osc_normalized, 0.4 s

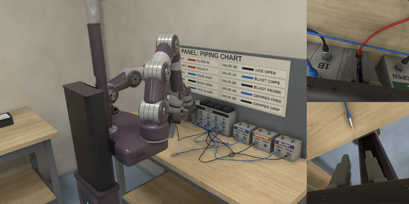R 267 -41 142, -24 8 -97, -28 -96 0, 32. L 647 151 49, 31 0 -95, 0 100 1, 12. Base. Camera -622 -1046 802, 59 74 -34, 77 -64 -6

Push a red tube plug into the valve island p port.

[0.008, 0.001, -0.002, 0.000, 0.000, 0.000, 0.32, -0.046, 0.002, -0.006, -0.009, 0.018, -0.005, 1.00, 0.000, 0.000, 0.000]
